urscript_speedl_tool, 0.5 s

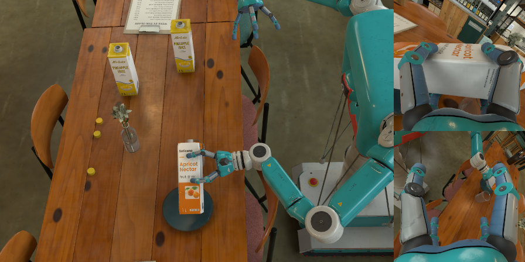R 98 1186 1224, 16 55 -82, -99 14 -10, 126, tips 0 -73 123, 72 0 123, 0 72 123, -72 0 123. L -122 1371 820, -99 12 -7, -14 -95 27, 97, tips 0 54 123, 53 0 123, 0 -56 123, -54 0 123. Camera 1510, -7 82 57, 100 8 0

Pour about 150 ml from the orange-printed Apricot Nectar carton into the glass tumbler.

speedl(in_tool([0.000, 0.000, 0.000, 0.00, 0.00, 0.00]), a=5) # right
rq_move(0) # right
set_thumb([0.000, 0.000, 0.000]) # right
set_index([0.000, 0.000, 0.000]) # right
set_middle([0.000, 0.000, 0.000]) # right
set_ring([0.000, 0.000, 0.000]) # right
speedl(in_tool([0.011, -0.007, 0.005, -0.03, 0.05, 0.51]), a=5) # left
rq_move(89) # left
set_thumb([0.000, 0.000, 0.000]) # left
set_index([0.000, 0.000, 0.000]) # left
set_middle([0.000, 0.000, 0.000]) # left
set_ring([0.000, 0.000, 0.000]) # left
